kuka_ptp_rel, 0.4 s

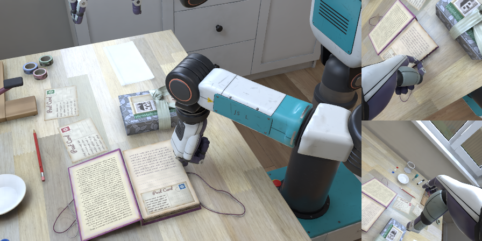R joints 83 -3 -31 81 19 -115 35, 634 15 338, 0 0 -100, 100 0 0, 93, tips 15 -10 122, 21 103 119, 4 105 123, -13 105 119, -28 101 98. L joints 76 44 -75 99 79 -95 53, 479 166 56, -66 1 -76, -76 0 66, 0, tips 33 -78 95, 28 -108 116, 6 -29 74, -8 -26 69, -19 -29 64. Torso joints 305. Camera 741 731 708, -25 -70 -67, -94 34 0

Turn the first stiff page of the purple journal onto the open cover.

L: PTP_REL {A1 -0.74, A2 3.59, A3 0.68, A4 8.13, A5 -6.10, A6 4.08, A7 3.94}
L: SET_index({index_x 0.9, index_y -1.0, index_z -0.4})
